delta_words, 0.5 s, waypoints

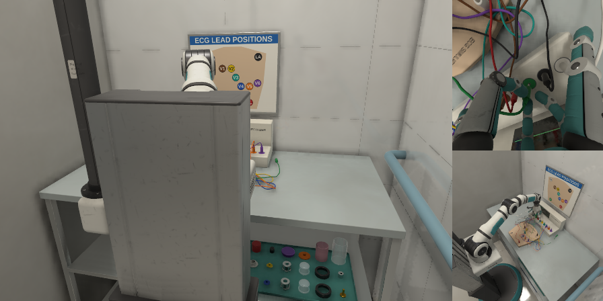R -104 483 1391, 6 100 -1, 23 0 97, 16, tips 0 -13 130, 105 -34 136, 13 18 142, -7 10 130, -111 -36 129. Base. Camera 570, -1 35 94, 100 3 0

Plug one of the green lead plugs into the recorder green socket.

R down 7 close 15t500504497i500500500m500499500r503493495l500500500 B500500500
